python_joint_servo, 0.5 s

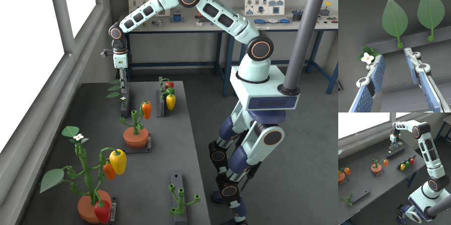R joints 9 51 -3 73 3 56 -15, 627 -114 136, -1 1 -100, 3 -100 -1, 40. Torso joints 411. Base. Camera 473 1094 821, -5 -82 -58, -100 6 0
arm.servo_j([0.161, 0.892, -0.053, 1.279, 0.057, 0.980, -0.259])
arm.gripper.move(0.040)
torso.move(0.411)
base.move(0.000, 0.000, 0.000)

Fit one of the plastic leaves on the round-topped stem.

arm.servo_j([0.178, 0.934, -0.059, 1.249, 0.066, 0.960, -0.248])
